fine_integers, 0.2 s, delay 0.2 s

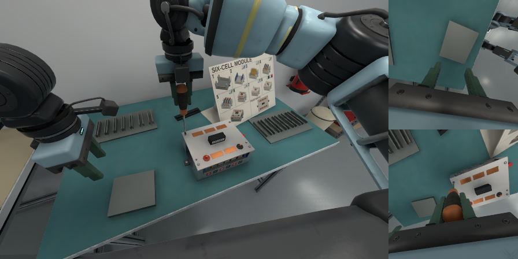R 522 -27 250, 1 0 -100, 7 -100 0, 29. L 371 195 193, -1 0 -100, -98 -21 1, 52. Base. Head -9 47. Camera 185 -12 477, 67 -10 -73, -15 -99 0
52196,-2667,25031,31385,1169,153,2890,37061,19474,19255,24377,-19746,-132,5234,0,0,0,-1514,8207

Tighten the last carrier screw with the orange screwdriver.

52096,-2870,24526,28406,-13079,235,0,37143,19464,19233,24375,-19747,-135,5234,2,12,3,-1514,8206
